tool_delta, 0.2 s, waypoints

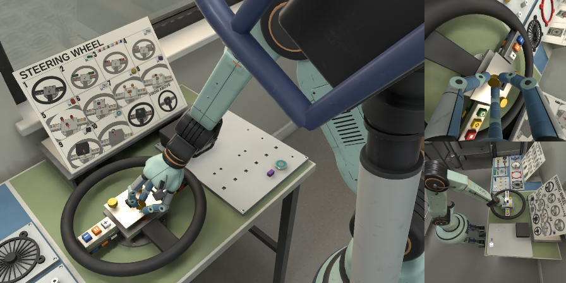R -203 724 580, -59 79 -15, -68 -39 63, 19, tips 0 -19 147, 13 8 146, -16 9 147. Base. Camera 823, -3 68 74, 100 5 0

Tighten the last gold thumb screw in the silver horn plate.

R501501501513487496486t500507497i493496496m508493496 B500500500
